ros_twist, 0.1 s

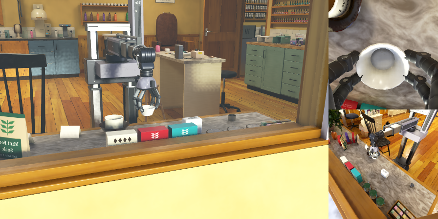R 761 -22 146, 0 0 -100, -34 94 0, 61, tips 19 -40 146, 18 37 146, -18 38 146, -18 -41 147. Camera 2178 -479 537, -90 35 -26, 36 93 0

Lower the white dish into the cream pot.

twist: {linear: {x: -0.105, y: -0.241, z: 0.000}, angular: {x: 0.01, y: 0.00, z: -0.34}}
gripper: {position: 0.046}
thumb: {thumb_x: 0.000, thumb_y: 0.000, thumb_z: 0.000}
index: {index_x: 0.000, index_y: 0.000, index_z: 0.000}
middle: {middle_x: 0.000, middle_y: 0.000, middle_z: 0.000}
ring: {ring_x: 0.000, ring_y: 0.000, ring_z: 0.000}
